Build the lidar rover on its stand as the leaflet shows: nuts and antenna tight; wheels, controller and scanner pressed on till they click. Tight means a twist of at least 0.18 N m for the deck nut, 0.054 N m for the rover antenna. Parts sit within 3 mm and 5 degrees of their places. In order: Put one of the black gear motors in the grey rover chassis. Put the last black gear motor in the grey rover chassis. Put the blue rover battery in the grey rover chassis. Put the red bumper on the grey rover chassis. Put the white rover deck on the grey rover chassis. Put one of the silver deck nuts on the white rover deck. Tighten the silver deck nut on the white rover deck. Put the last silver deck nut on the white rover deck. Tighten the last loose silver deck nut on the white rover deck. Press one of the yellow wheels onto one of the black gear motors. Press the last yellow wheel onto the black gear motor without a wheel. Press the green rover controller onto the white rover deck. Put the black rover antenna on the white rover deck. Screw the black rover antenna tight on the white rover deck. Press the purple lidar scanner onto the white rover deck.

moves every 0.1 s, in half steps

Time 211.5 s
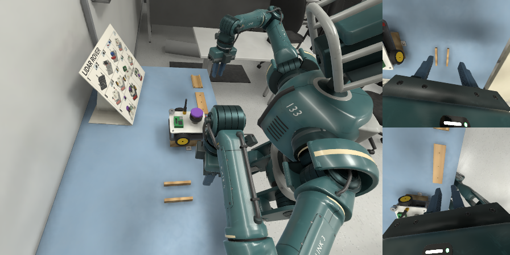C550 R548624432498600499589502545024e604574481 L528624308501600499494499400061e541588238

hold
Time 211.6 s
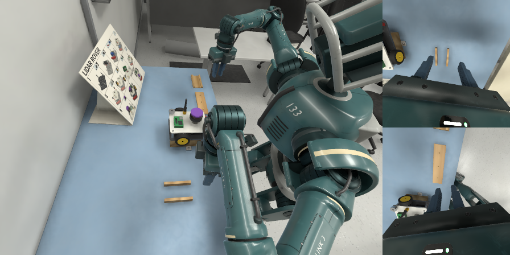C550 R548624432498600499589502545024e604574481 L528624308501600499494499400061e541588238

done
